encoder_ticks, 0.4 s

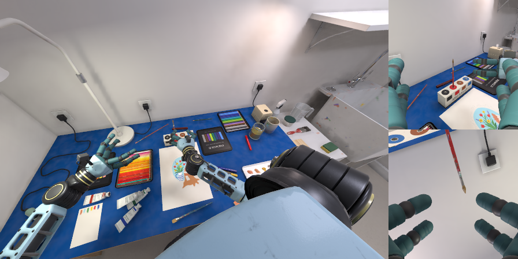R joints -14 15 -20 110 -60 -40 1, 526 -236 197, 95 -25 -21, 30 90 31, 46, tips 19 -30 115, 19 32 118, -19 34 119, -19 -32 118. L joints 26 40 -46 95 142 -31 -7, 521 25 295, 38 -93 0, -93 -38 0, 112, tips 19 66 131, 19 -66 131, -19 -66 131, -19 66 131. Torso joints 780. Base. Head -34 49. Camera 117 -44 737, 54 -37 -75, -56 -83 0
1894,2221,1823,3298,1369,1592,2056,46,19,-30,115,19,32,118,-19,34,119,-19,-32,118,2340,2504,1520,3126,3659,1698,1968,112,19,66,131,19,-66,131,-19,-66,131,-19,66,131,780,0,0,2048,1658,2603

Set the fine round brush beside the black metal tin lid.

1810,2307,1880,3417,1640,1593,2057,21,19,-18,109,19,18,109,-19,19,109,-19,-18,109,2338,2501,1521,3121,3659,1695,1963,112,19,66,131,19,-66,131,-19,-66,131,-19,66,131,782,0,0,2048,1658,2603
